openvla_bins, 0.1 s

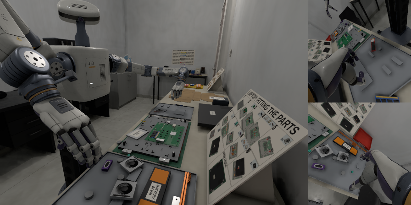R -188 119 371, -3 95 30, 94 13 -32, 96, tips 15 -12 123, 21 106 124, 4 106 125, -13 107 122, -28 104 102. L 156 -20 1114, -3 96 27, 52 -22 83, 25, tips 16 -19 107, 17 -75 108, 6 -44 74, -10 -40 66, -22 -39 59. Base. Camera 380, 3 -95 -30

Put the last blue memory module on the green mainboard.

128 128 128 128 128 128 255 128 128 128 128 128 128 128 128 128 128 128 128 128 128 128 134 128 143 121 138 131 68 128 128 128 128 128 128 128 128 128 128 128 128 128 128 128 128 128 128
